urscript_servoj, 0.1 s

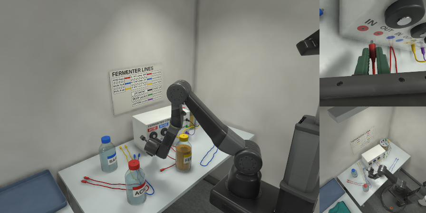R joints -26 56 101 -91 53 96, 623 76 848, 58 -61 -54, -9 -71 70, 12. Torso joints 430. Base. Camera -233 806 1537, 70 -63 -33, -68 -73 -3
servoj([-0.4516, 0.9693, 1.7678, -1.5969, 0.9335, 1.6725])
rq_move(226)
set_torso([0.430])
set_base([0.000, 0.000, 0.0000])

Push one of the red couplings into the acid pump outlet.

servoj([-0.3919, 0.9840, 1.7892, -1.6795, 0.9135, 1.7170])
rq_move(255)
set_base([0.000, 0.000, -0.0003])
